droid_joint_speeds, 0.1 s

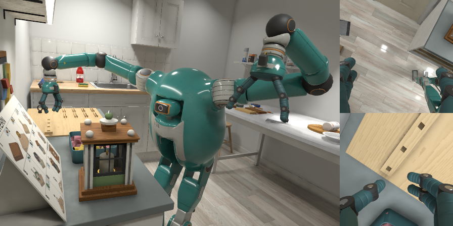R joints 80 104 -72 89 -74 82 -11, 419 -544 132, 0 1 -100, -96 -27 0, 36, tips 0 -27 145, 12 26 146, -12 26 147. L joints 116 124 -69 117 -67 99 -67, 325 453 338, 30 0 -95, 0 -100 0, 126, tips 0 75 145, 12 -74 147, -12 -74 147. Torso joints 457. Base. Camera 955 643 451, -77 -59 -23, -62 77 10

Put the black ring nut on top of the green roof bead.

[-0.29, -0.02, -0.09, -0.65, 0.13, -0.20, -1.09, 0.72, 0.000, 0.000, 0.000, 0.000, 0.000, 0.000, 0.000, 0.000, 0.000, 0.00, 0.00, 0.00, 0.00, 0.00, 0.00, 0.00, 0.00, 0.000, 0.000, 0.000, 0.000, 0.000, 0.000, 0.000, 0.000, 0.000, 0.000, 0.000, 0.000, 0.00]
